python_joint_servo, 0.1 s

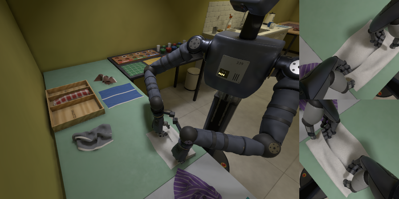R joints 34 48 -59 108 63 -80 52, 372 -168 32, -64 17 -74, 76 10 -64, 23, tips 15 28 125, 21 66 125, 4 66 125, -13 66 122, -28 68 109. L joints 45 9 -61 80 52 -96 33, 429 -10 43, -65 17 -74, -64 39 66, 22, tips 15 -28 124, 21 -65 125, 4 -65 125, -13 -66 121, -27 -68 109. Torso joints 758. Base. Camera 890 148 732, -59 -53 -61, -68 74 2
right.servo_j([0.600, 0.832, -1.037, 1.884, 1.093, -1.397, 0.907])
right.gripper.move(0.023)
right.move_thumb(0.015, 0.028, 0.125)
right.move_index(0.021, 0.066, 0.125)
right.move_middle(0.004, 0.066, 0.125)
right.move_ring(-0.013, 0.066, 0.122)
right.move_little(-0.028, 0.068, 0.109)
left.servo_j([0.782, 0.156, -1.063, 1.389, 0.905, -1.680, 0.570])
left.gripper.move(0.022)
left.move_thumb(0.015, -0.028, 0.124)
left.move_index(0.021, -0.065, 0.125)
left.move_middle(0.004, -0.065, 0.125)
left.move_ring(-0.013, -0.066, 0.121)
left.move_little(-0.027, -0.068, 0.109)
torso.move(0.758)
base.move(0.000, 0.000, 0.000)

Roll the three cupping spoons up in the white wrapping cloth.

right.servo_j([0.604, 0.832, -1.036, 1.881, 1.089, -1.397, 0.904])
right.move_index(0.021, 0.067, 0.126)
right.move_little(-0.027, 0.068, 0.109)
left.servo_j([0.786, 0.154, -1.062, 1.383, 0.901, -1.674, 0.566])
left.move_index(0.021, -0.066, 0.125)
left.move_little(-0.028, -0.067, 0.110)
